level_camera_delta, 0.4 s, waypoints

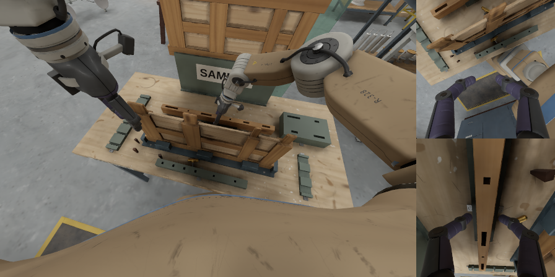R 42 567 435, -25 97 7, -24 1 -97, 50, tips 0 -34 146, 0 33 147. L -175 247 184, 3 100 0, 80 -2 -60, 37, tips 0 27 146, 0 -26 146. Base. Camera 610, 0 87 48, 100 0 0

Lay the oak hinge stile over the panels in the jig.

R500500500500500500473t500515500i500485500 L500500500500500500501i500500500 B500500500
